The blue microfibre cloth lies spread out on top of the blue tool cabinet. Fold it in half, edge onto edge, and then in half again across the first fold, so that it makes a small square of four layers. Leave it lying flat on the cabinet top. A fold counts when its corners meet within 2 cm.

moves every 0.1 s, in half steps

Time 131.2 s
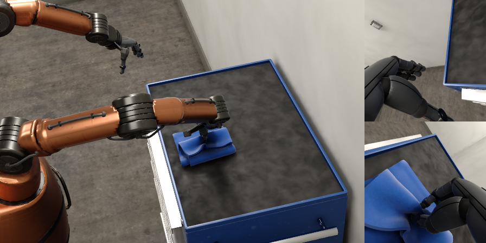C541 R486813591499600504472496596001t513529604i514547604m506538553r492536548e450729521 L432780649500600500445500416081t513510603i518411604m503411605r489410602e356697598

R498498506508500501500t500497500i499506501m500497507r500498507
R496498505507500503500t500493500i499509501m499499507r500499507
R497500503506500502500t500493501i499509501
R498500506506500502500t500491500i499508500m500501503r500500502
R498500506508500501500t500495500i500504500
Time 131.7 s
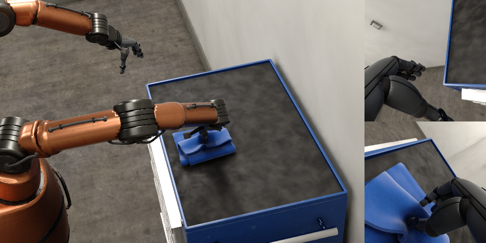C541 R485813593497599510472489595015t512520604i512559605m505537562r492534555e450731519 L432780649500600500445500416081t513510603i518411604m503411605r489410602e356697598

R498500506508500501500t500495500i500504500m500500501
R498500506506500502500
R498500506506500502500t500495500i500505500
R498500506507500503500
R498500506507500503500t500494500i500505500
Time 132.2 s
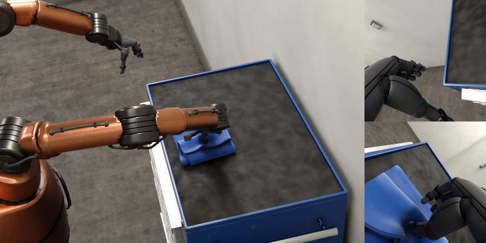C541 R485813595495598517472483595024t512514604i513565605m505537562r492534555e451734517 L432780650500600500445500416081t513510603i518411604m503411605r489410602e356697598

R498500506506500500500t501494500
R497500507506500500500
R494500515t501497500
R491500527
R490500535
